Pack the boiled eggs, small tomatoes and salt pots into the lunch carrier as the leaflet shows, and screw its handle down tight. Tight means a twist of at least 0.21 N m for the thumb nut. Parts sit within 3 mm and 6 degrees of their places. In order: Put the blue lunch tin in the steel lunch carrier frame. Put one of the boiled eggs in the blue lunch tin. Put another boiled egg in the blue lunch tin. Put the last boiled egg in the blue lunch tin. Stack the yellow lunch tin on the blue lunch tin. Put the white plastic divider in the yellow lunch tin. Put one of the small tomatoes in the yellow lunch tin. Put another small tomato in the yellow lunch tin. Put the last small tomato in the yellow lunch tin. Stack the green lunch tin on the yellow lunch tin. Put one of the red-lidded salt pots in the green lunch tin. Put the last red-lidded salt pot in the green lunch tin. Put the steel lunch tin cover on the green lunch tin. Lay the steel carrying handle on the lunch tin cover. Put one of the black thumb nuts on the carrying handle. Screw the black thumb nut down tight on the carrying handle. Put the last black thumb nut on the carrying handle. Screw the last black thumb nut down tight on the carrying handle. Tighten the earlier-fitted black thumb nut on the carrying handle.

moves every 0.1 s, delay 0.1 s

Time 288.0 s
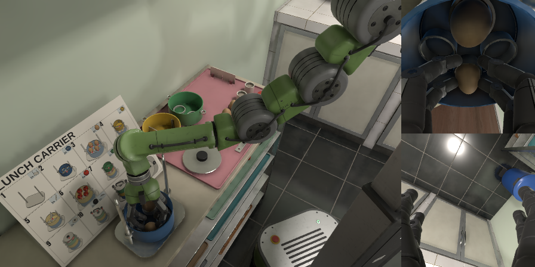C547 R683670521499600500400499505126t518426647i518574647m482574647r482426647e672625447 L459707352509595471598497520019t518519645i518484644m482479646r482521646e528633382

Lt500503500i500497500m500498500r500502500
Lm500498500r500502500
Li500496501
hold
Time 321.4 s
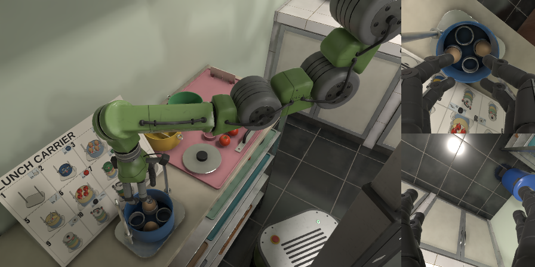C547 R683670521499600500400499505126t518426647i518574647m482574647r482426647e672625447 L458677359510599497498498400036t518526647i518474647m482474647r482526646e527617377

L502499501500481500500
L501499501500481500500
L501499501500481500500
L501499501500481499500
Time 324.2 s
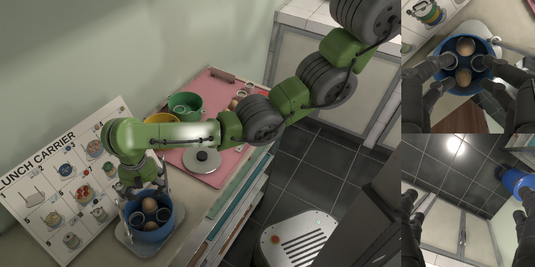C547 R683670521499600500400499505126t518426647i518574647m482574647r482426647e672625447 L457684363502599514597494523036t518526647i518474647m482474647r482526646e530629375

L501532500
L500523500
L501512500
hold
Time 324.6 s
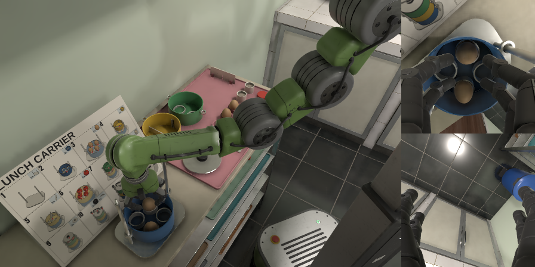C547 R683670521499600500400499505126t518426647i518574647m482574647r482426647e672625447 L457697363503599514597494525036t518526647i518474647m482474647r482526646e530631376

hold
hold
L502504497501497499500
L502510496501494498500
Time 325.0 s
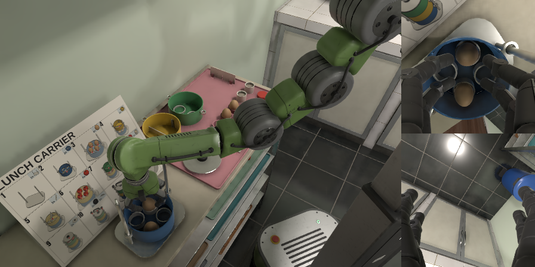C547 R683670521499600500400499505126t518426647i518574647m482574647r482426647e672625447 L457698363502599514597495525036t518526647i518474647m482474647r482526646e530632376

L502513496
L501513498
L501512499
L502510500
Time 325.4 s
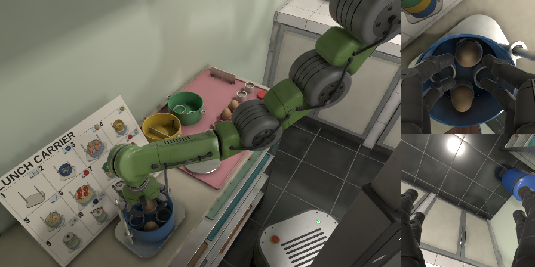C547 R683670521499600500400499505126t518426647i518574647m482574647r482426647e672625447 L457703362503599515595492530036t518526647i518474647m482474647r482526646e529632375

L502507501
L501504500
L501502500
hold
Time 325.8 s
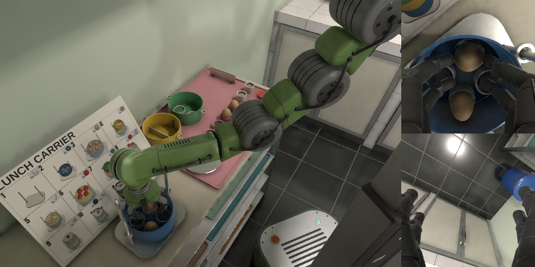C547 R683670521499600500400499505126t518426647i518574647m482574647r482426647e672625447 L457706363503599515595492530036t518526647i518474647m482474647r482526646e529632375

hold
Lt500499499i500502499m500501499
Lt500495499i500507498m500507498r500495499
Lt500498500i500503500m500503500r500498500
Lt500496500i500507500m500499500r500493500
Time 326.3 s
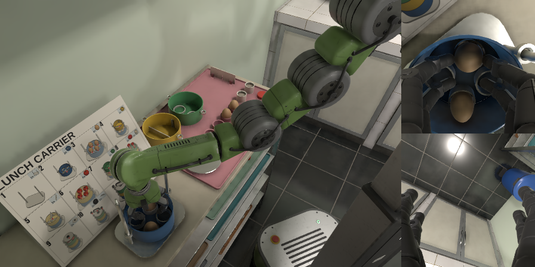C547 R683670521499600500400499505126t518426647i518574647m482574647r482426647e672625447 L457707363503599515595493530033t518525646i518475646m482475646r482525646e529632375

Lt500501500i500499500m500499500r500490500
Lt500495499i500508498m500508498r500494499
Lt500486495i500520492m500521493r500484493
Lt500477491i500531486m500531487r500477487
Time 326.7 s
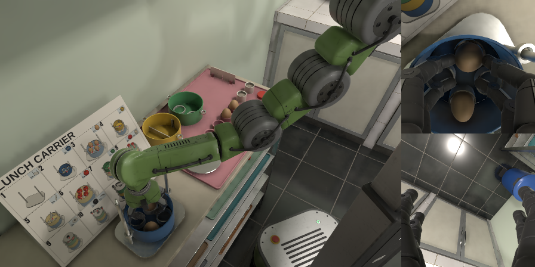C547 R683670521499600500400499505126t518426647i518574647m482574647r482426647e672625447 L457706363503599515595493530032t518525647i518477647m482476646r482516646e529632375

Li500528487r500480489
Lt500476490i500531486m500516492r500486493
Lt500476490i500532485m500515493
hold
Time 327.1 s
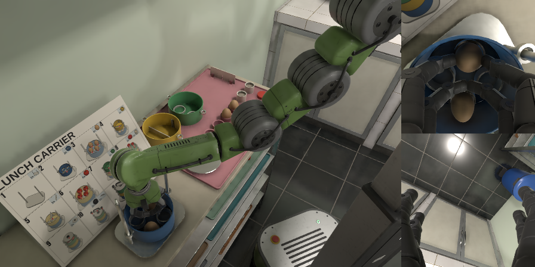C547 R683670521499600500400499505126t518426647i518574647m482574647r482426647e672625447 L457706363503599515595493530027t518522646i518479646m482494640r482505640e529632375

Lt500482494i500525491m500507498r500494498
Lt500489497i500516495m500499501r500502502
L502499500499501501500
L503499500499502502500
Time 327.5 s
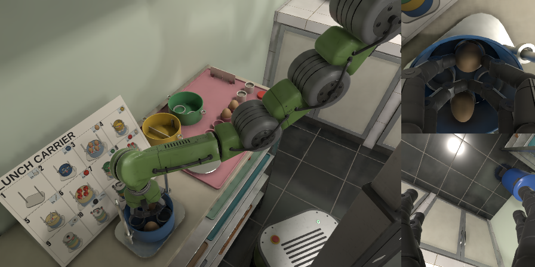C547 R683670521499600500400499505126t518426647i518574647m482574647r482426647e672625447 L457706363503599515595493529028t518522646i518478646m482493642r482507642e529632375

L503498500499503503500
L503496500498504503500t500487496i500518494m500502499r500498499
L502496500498505504500t500488497i500516495m500501500r500499500
L501497500497506506500
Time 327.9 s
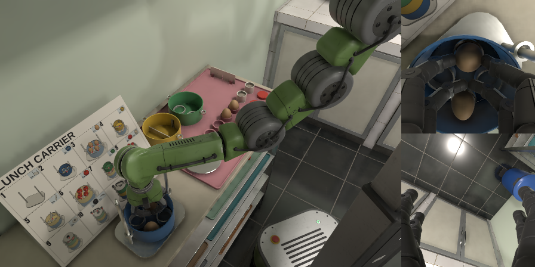C547 R683670521499600500400499505126t518426647i518574647m482574647r482426647e672625447 L458706363500599513597497525028t518522647i518479646m482493642r482507642e532634376

L501498499497507506500
L501498500497507506500
L501498500498505504500
L501499500
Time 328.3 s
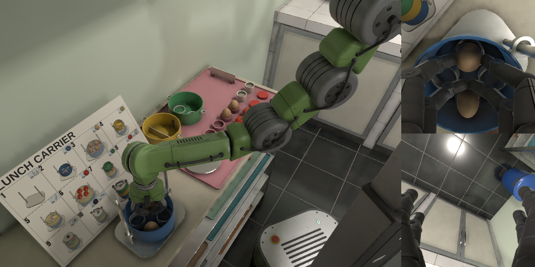C547 R683670521499600500400499505126t518426647i518574647m482574647r482426647e672625447 L458705363493599509599506515028t518522647i518478646m482493642r482507643e536637378

hold
hold
hold
L501499499499499498500
L501500500498498496500
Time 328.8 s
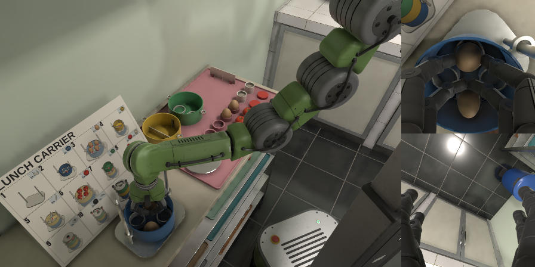C547 R683670521499600500400499505126t518426647i518574647m482574647r482426647e672625447 L458705363492599509599506515028t518522647i518478646m482493642r482507643e537637378

hold
L500501501500499499500
L500501500
hold
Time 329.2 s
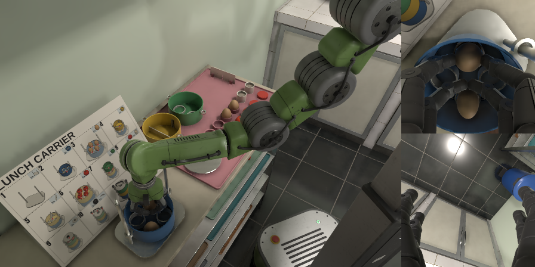C547 R683670521499600500400499505126t518426647i518574647m482574647r482426647e672625447 L457706363496600507599503517028t518522647i518478646m482493642r482507643e535636378

L502501499
Lt500488496
Lt500487495i500518494m500502499r500498499
Lt500485494i500522492m500505497r500495497
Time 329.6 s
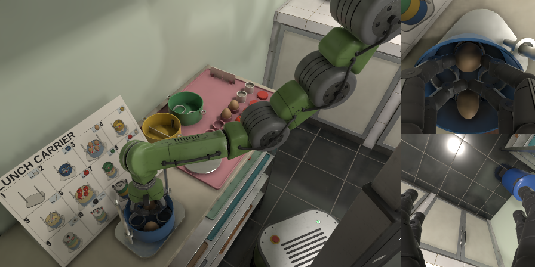C547 R684670521499600500400499505126t518426647i518574647m482574647r482426647e672625447 L457706363495600507599503517028t518522647i518478646m482493642r482507643e535636378

Lt500482493i500526490m500510495r500490495
L502500500t500480492i500530488m500512494r500488494
Lt500478490i500532485m500514492r500486492
L502501500t500477490i500534485m500515492r500485492
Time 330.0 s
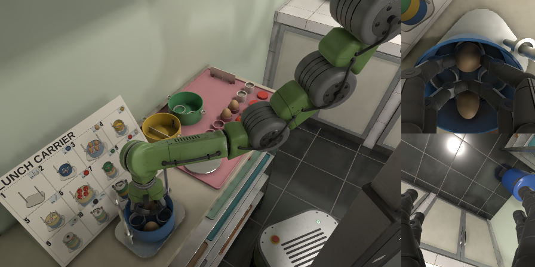C547 R683670521499600500400499505126t518426647i518574647m482574647r482426647e672625447 L458706363496600507599503517027t518521647i518479646m482494641r482506641e535636378

hold
Li500533484
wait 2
Lt500482493i500527489m500509496r500491496
Lt500485495i500523492m500505498r500495498
Lt500487495i500520493m500502499r500498499
Lt500489496i500517494m500501500r500500499
Lt500490496i500516495m500499500r500501500
Lt500490497i500514496m500498501r500502501
Lt500493498i500511497
Lt500497499i500504499m500501500r500499500
Lt500501500i500499500m500501499r500499499
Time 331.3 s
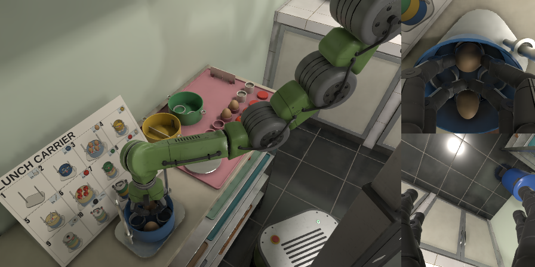C547 R683670521499600500400499505126t518426647i518574647m482574647r482426647e672625447 L458706363495600507599503517028t518522647i518478647m482492642r482508643e535636378

Lt500501500i500499500m500500499r500501500
Lt500502500i500499500m500498500r500502500
Lt500502500i500498500m500497500r500503500
L501500500t500505500i500496500m500492502r500508501
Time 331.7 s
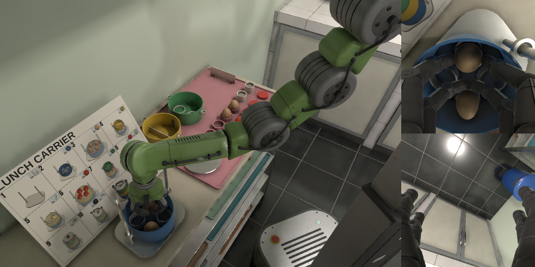C547 R683670521499600500400499505126t518426647i518574647m482574647r482426647e672625447 L458706363496600507599503517032t518524647i518476647m482492642r482509642e535636378

Li500496500m500487503r500512503
Lt500502500m500487504r500513504
Lt500499500i500500499m500490503r500510503
Li500502500m500494502r500506502
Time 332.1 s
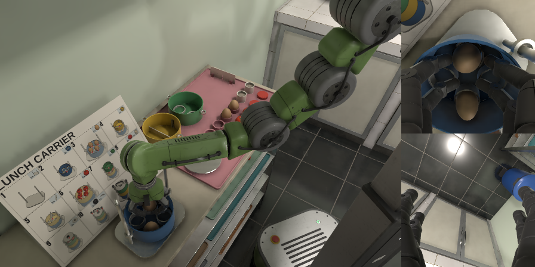C547 R683670521499600500400499505126t518426647i518574647m482574647r482426647e672625447 L458706363496600507599503517040t518528647i518472647m482479645r482521645e535636378

Lm500496501r500504501
hold
hold
L501493499
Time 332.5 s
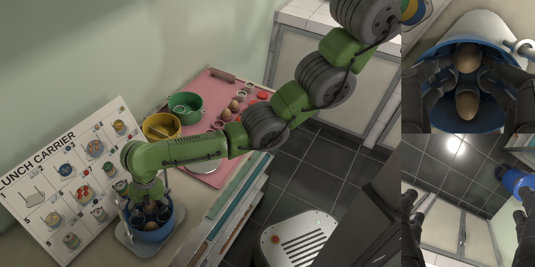C547 R683670521499600500400499505126t518426647i518574647m482574647r482426647e672625447 L458706363496600507599503517037t518527647i518473647m482475647r482526647e535636378

L501485499
L501476498
L499472500
L490476504
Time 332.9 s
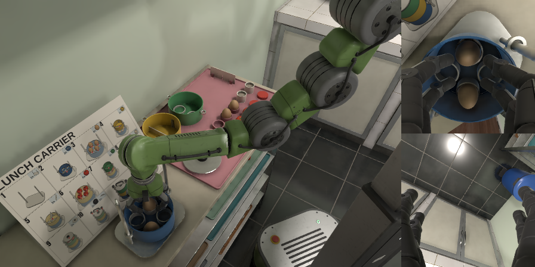C547 R683670521499600500400499505126t518426647i518574647m482574647r482426647e672625447 L458699363495600507599504517037t518527647i518474647m482474647r482526647e535636378

L480485511
L477492519498499498500
L480497526495498497500
L485498525495497497500
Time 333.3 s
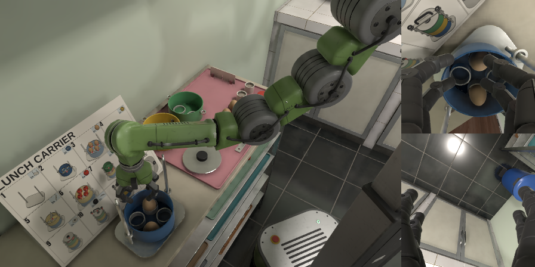C547 R683670521499600500400499505126t518426647i518574647m482574647r482426647e672625447 L450694368497600505598502518037t518527647i518474647m482474647r482526647e529632379

L491499520496498498500
L497498511
hold
hold
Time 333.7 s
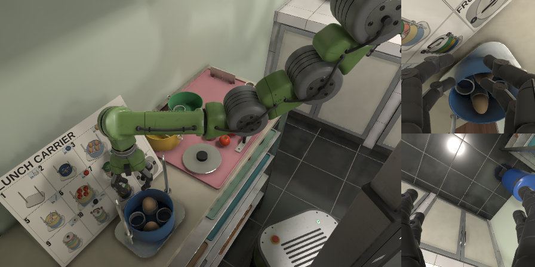C547 R683670521499600500400499505126t518426647i518574647m482574647r482426647e672625447 L446694376500600500598500520037t518527647i518474647m482474647r482526647e523628383

L501499499
hold
hold
L500499500
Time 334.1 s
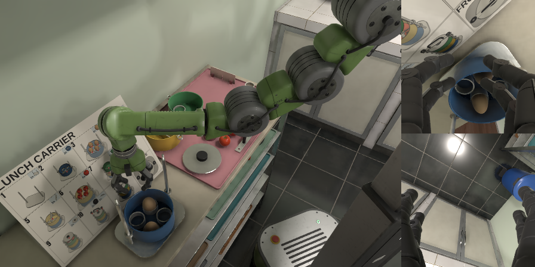C547 R683670521499600500400499505126t518426647i518574647m482574647r482426647e672625447 L446694375500600500598500520037t518527647i518474647m482474647r482526647e523628383

hold
hold
hold
Lt500505500i500495500m500494500r500506500
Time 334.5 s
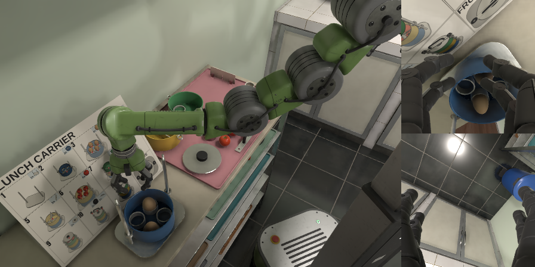C547 R683670521499600500400499505126t518426647i518574647m482574647r482426647e672625447 L446694376500600500598500520037t518527647i518474647m482474647r482526647e523628383

Lt500511500i500489500m500488500r500511500
Lt500515500i500484500m500484500r500516500
Lt500513500i500486500m500486500r500514500
hold
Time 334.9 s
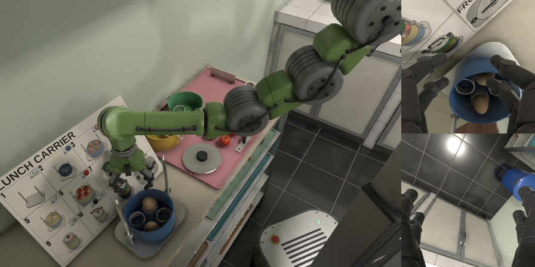C547 R683670521499600500400499505126t518426647i518574647m482574647r482426647e672625447 L446694375500600500598500520061t518539647i518462647m482462647r482538647e523628383

hold
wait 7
L502499499
hold
hold
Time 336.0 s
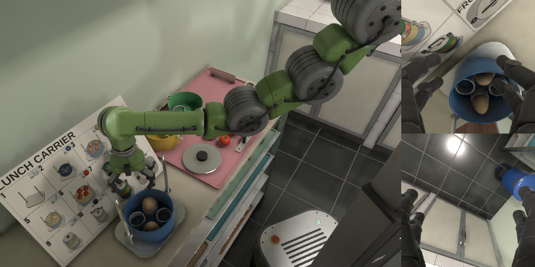C547 R683670521499600500400499505126t518426647i518574647m482574647r482426647e672625447 L446694375500600500598500520072t518544647i518456647m482456647r482544647e523628383

hold
L506499489503496499500t500495500i500505500m500505500r500495500
L511498479507492497500t500489500i500511500m500511500r500489500
L515499472510490496500t500488500i500512500m500512500r500488500
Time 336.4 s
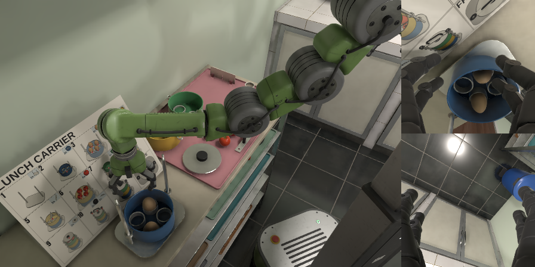C547 R683670521499600500400499505126t518426647i518574647m482574647r482426647e672625447 L448694373501600503597499523068t518542647i518458647m482458647r482542647e523629382

L516499472510491497500t500488500i500512500m500512500r500488500
L520503478507494498500t500498499i500503499m500503499r500497499
L521506487t500494498i500509498m500509498r500491498
L516509494t500496500i500504500m500504500r500496500
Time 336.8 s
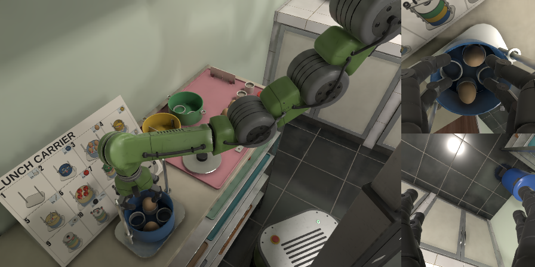C547 R683669521499600500400499505126t518426647i518574647m482574647r482426647e672625447 L455695363504599515594492533045t518530646i518470646m482469646r482531646e526629375

L509510498t500497500i500503500m500503500r500496500
L503507499t500495500i500507499m500507499r500493499
L501503500t500500501i500501500m500501500r500499500
Lt500496499i500506499m500505499r500495499
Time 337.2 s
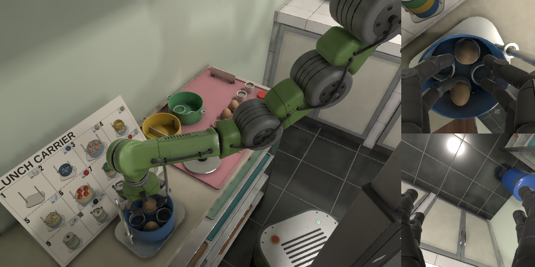C547 R683670521499600500400499505126t518426647i518574647m482574647r482426647e672625447 L458698363504599515594492533033t518525646i518476646m482476646r482524646e529632375

Lt500502500i500497501m500497501r500503501
L501499499t500503500i500496501m500496501r500504501
L502505499
L502511499
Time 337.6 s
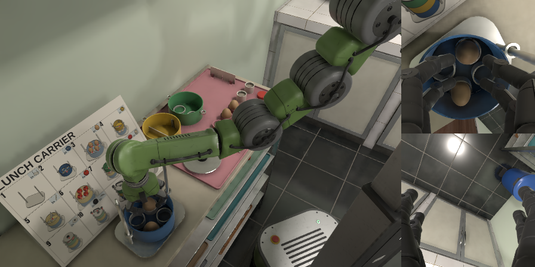C547 R683670521499600500400499505126t518426647i518574647m482574647r482426647e672625447 L457699363504599515594492533036t518527646i518474646m482474646r482526646e529632375

L502515499500501500500
L501515499i500499500
L501512500500500501500
L501507500
